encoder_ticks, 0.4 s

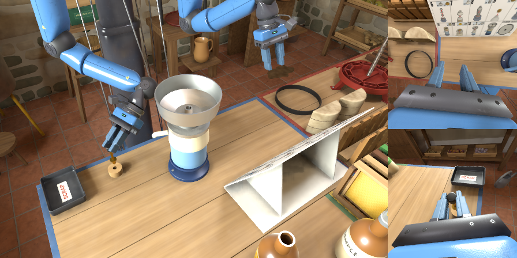R joints -39 -14 91 -54 -97 -70, 345 -231 130, 31 -78 -55, -93 -37 0, 21. L joints 20 -3 129 0 -106 151, 434 344 301, 32 12 -94, -13 -98 -17, 39. Torso joints 815. Base. Camera 987 -316 776, -61 38 -69, 52 85 1
1604,1891,3084,1437,944,1256,21,2274,2018,3510,2045,846,3767,39,815,0,0,2048

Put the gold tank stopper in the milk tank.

1569,1872,3298,1397,849,1080,1,2274,2018,3510,2045,846,3767,39,815,0,0,2048
